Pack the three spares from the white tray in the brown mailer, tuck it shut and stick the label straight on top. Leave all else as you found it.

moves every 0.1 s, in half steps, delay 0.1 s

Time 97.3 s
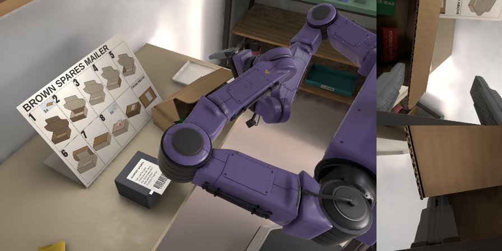C547 R529669460431514571429502430002e608625481 L522640435444555562462417540086e498611339

L511452499466498468500
L508452506463500466495
L506462512462500464500e522472527
L502478517463500463497
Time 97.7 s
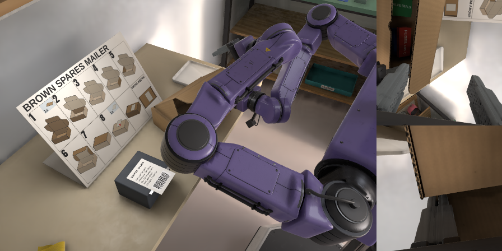C547 R529669460431514571429502430002e608625481 L525633433453571552450430551081e500605340

L497498520463500463500
L493516525463500463500
L490532528465500464500
L488542531465500464495e522518556
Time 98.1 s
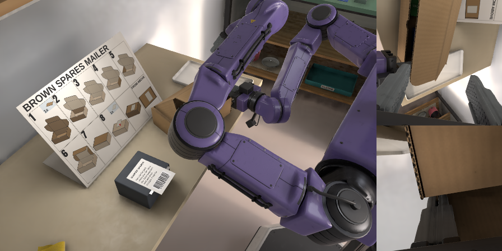C547 R529669460431514571429502430002e608625481 L525631436468588536439452563078e503603346

L485546534465500464500e525524561
L484548533463500466497e530526565
L484546533463500466500
L486548530465500467500
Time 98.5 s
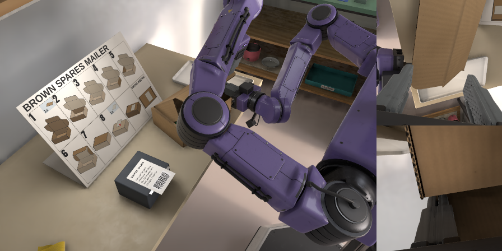C547 R529669460431514571429502430002e608625481 L523637441486597518432478570070e507605355

L491552524474500474500
L494562513
L497568508498500496500
L496570505506500505500e479544491
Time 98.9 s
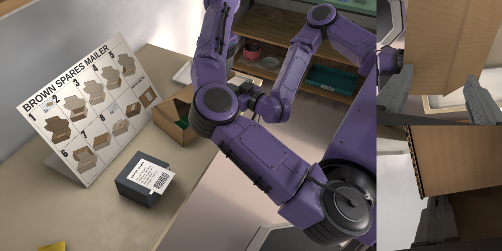C547 R529669460430514571429502430002e608625481 L521645445501600502430500572070e512609363

L492564507516500515500e471544479
L490554510523500523500e469542475
L490536510522500520500e475526477
Le484516485
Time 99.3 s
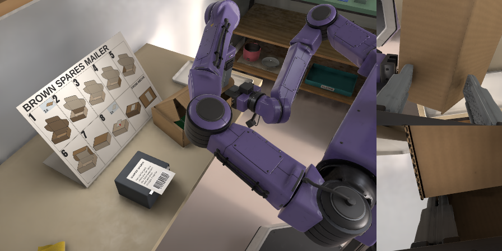C547 R529669460430514571429502430002e608625481 L520655446496600507430492571070e509615362

hold
hold
hold
L500502500
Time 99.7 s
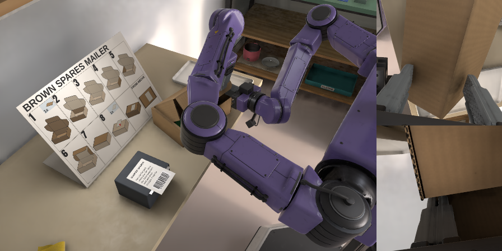C547 R529669460430513571429502430002e608626481 L519657446491599513431484571070e507617360

R500498500498500499515
R500498500498500499507
hold
R500502500
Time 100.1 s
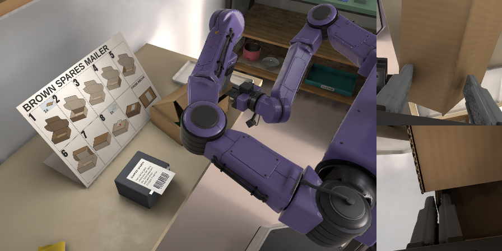C547 R529668460430514571429502430008e608625481 L519657446491599513431484571070e507617360

R500502500500500500514
R501502498
R506500492500500500505
R530496475496500499500
